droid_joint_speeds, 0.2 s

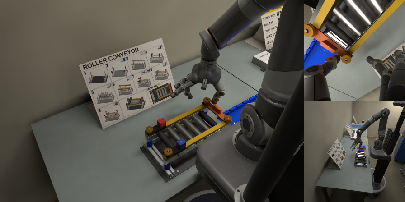R joints 19 -2 10 143 -11 43 -60, 375 -50 949, 5 -2 -100, 76 65 3, 78, tips 0 -54 176, 30 116 164, 0 47 179, -30 116 165. Torso joints 729. Base. Camera -180 523 1635, 64 -38 -67, -52 -85 -1

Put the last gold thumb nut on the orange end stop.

[-0.04, 0.11, 0.03, -0.11, 0.06, 0.05, 0.00, 0.14, 0.000, -0.063, -0.002, 0.000, 0.012, -0.014, 0.000, 0.085, -0.004, 0.000, 0.008, -0.010, 0.000, 0.000, 0.000, 0.00]
